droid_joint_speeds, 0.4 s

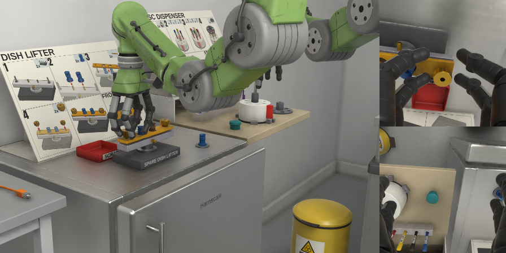R joints 36 -39 90 67 106 164 -20, 354 -395 172, 0 0 -100, 0 100 0, 126, tips 18 -74 147, 18 74 147, -18 74 147, -18 -74 147. L joints -22 8 34 73 114 155 47, 504 28 98, 0 0 -100, -2 100 0, 32, tips 18 24 147, 18 -24 146, -18 -24 147, -18 24 147. Torso joints 784. Base. Camera -214 927 422, 51 -82 -27, -85 -53 1

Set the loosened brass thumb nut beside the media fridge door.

[0.00, 0.00, 0.00, 0.00, 0.00, 0.00, 0.00, 0.00, 0.000, 0.000, 0.000, 0.000, 0.000, 0.000, 0.000, 0.000, 0.000, 0.000, 0.000, 0.000, 0.07, -0.15, 0.33, -0.25, 0.17, -0.20, -1.54, 0.75, 0.000, 0.000, 0.000, 0.000, 0.000, 0.000, 0.000, 0.000, 0.000, 0.000, 0.000, 0.000, 0.000, 0.000, 0.000, 0.000]
